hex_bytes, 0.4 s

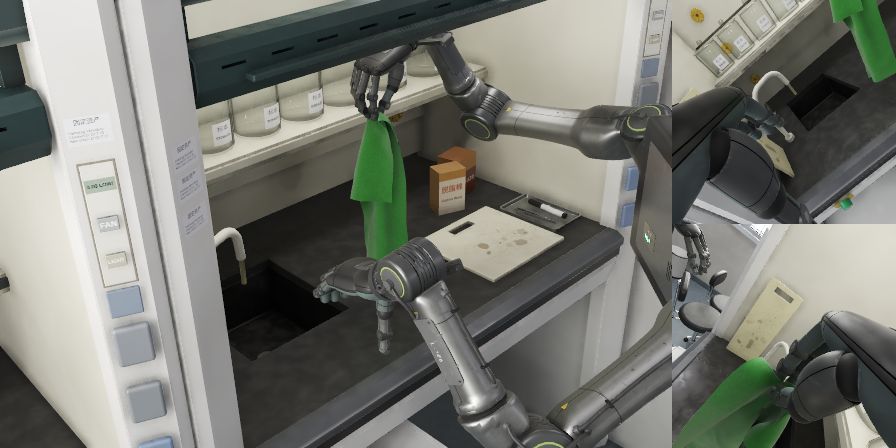R 59 611 1640, -19 97 -17, -73 -25 -63, 0, tips 19 49 147, 25 66 149, 5 67 149, -15 62 145, -33 64 130. L 6 773 1095, -14 97 20, 50 25 -83, 114, tips 18 13 147, 25 -124 148, 5 -125 149, -15 -125 145, -33 -123 122. Camera 1117, -2 47 88, 100 5 0

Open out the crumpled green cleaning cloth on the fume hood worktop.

80A8077F97F17FA7E4FFF8008008008008008008008008008008008008008008008008028008008007FF000800800800800800800800800800800800800800800800
